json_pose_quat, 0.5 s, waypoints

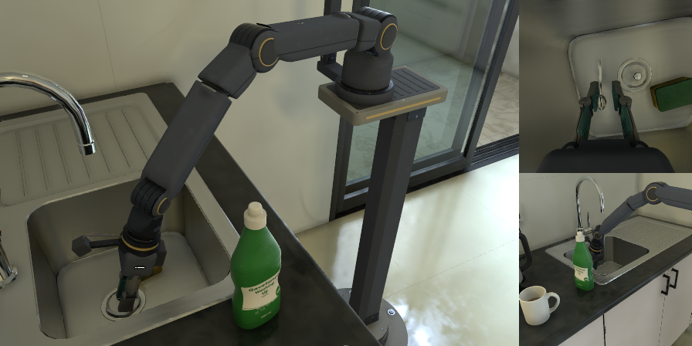R 721 151 783, 34 -4 -94, -12 -99 0, 22. Camera 742 760 1473, -35 -72 -59, -90 44 -1
{"arm": {"position": [0.721, 0.151, 0.783], "rotation": [0.009, 0.983, -0.058, 0.174], "gripper": 0.022}}

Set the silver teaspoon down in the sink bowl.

{"arm": {"position": [0.716, 0.154, 0.896], "rotation": [0.010, 0.984, -0.057, 0.171], "gripper": 0.076}}
